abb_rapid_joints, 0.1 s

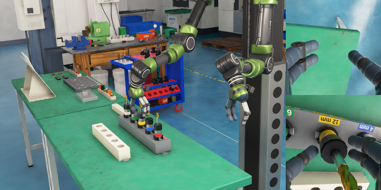R joints -19 32 51 -27 -84 -86, 627 -56 128, -7 21 -97, -30 93 22, 44, tips 0 -31 145, 12 30 146, -12 30 147. L joints 24 -1 108 -36 -89 -120, 424 443 205, 0 0 -100, 1 100 0, 44, tips 0 31 145, 12 -30 147, -12 -30 147. Torso joints 844. Base. Camera 1397 1587 781, -41 -86 -29, -89 45 -6
T_ROB_R: MoveAbsJ [-18.6,32.5,51.0,-27.2,-84.4,-86.2], vmax, fine, tool0;
T_ROB_R: g_MoveTo 44.0;
T_ROB_R: Set_thumb [0.0,-31.4,145.1];
T_ROB_R: Set_index [11.5,29.6,146.2];
T_ROB_R: Set_middle [-11.5,29.8,146.6];
T_ROB_L: MoveAbsJ [23.8,-0.5,108.5,-36.0,-89.0,-119.7], vmax, fine, tool0;
T_ROB_L: g_MoveTo 43.9;
T_ROB_L: Set_thumb [0.0,31.1,145.4];
T_ROB_L: Set_index [11.5,-29.9,147.0];
T_ROB_L: Set_middle [-11.5,-29.9,146.8];
Set_torso [843.7];
Set_base [0.0,0.0,0.0];

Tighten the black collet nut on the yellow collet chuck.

T_ROB_R: MoveAbsJ [-18.3,29.6,55.8,-23.0,-68.8,-123.2], vmax, fine, tool0;
T_ROB_R: g_MoveTo 44.2;
T_ROB_R: Set_thumb [0.0,-31.0,145.1];
T_ROB_R: Set_index [11.5,29.0,146.1];
T_ROB_R: Set_middle [-11.5,29.5,146.6];
T_ROB_L: Set_thumb [0.0,31.2,145.4];
T_ROB_L: Set_index [11.5,-30.0,147.0];
T_ROB_L: Set_middle [-11.5,-30.1,146.8];
Set_base [-0.1,0.0,0.0];
